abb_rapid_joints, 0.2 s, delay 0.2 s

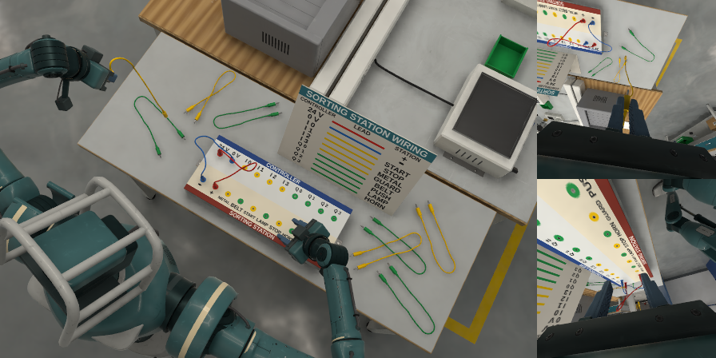R joints 34 88 -55 121 112 -47 -59, 357 -263 186, 17 62 -77, -97 26 0, 50. L joints 131 63 -93 114 104 -97 49, 414 268 490, 39 -3 -92, 7 100 -1, 10. Torso joints 477. Base. Camera 111 -325 1511, 25 13 -96, 49 -87 1
T_ROB_R: MoveAbsJ [34.4,87.8,-54.9,121.0,112.4,-46.7,-58.9], vmax, fine, tool0;
T_ROB_R: g_MoveTo 49.6;
T_ROB_L: MoveAbsJ [131.3,62.7,-92.6,113.7,104.4,-97.4,48.6], vmax, fine, tool0;
T_ROB_L: g_MoveTo 10.3;
Set_torso [477.0];
Set_base [0.0,0.0,0.0];

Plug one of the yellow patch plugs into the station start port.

T_ROB_R: MoveAbsJ [34.5,87.9,-54.8,121.2,112.5,-46.9,-58.8], vmax, fine, tool0;
T_ROB_L: MoveAbsJ [134.2,62.2,-93.6,113.3,104.9,-97.0,47.5], vmax, fine, tool0;
T_ROB_L: g_MoveTo 0.2;
Set_torso [475.1];
Set_base [0.1,0.0,0.0];
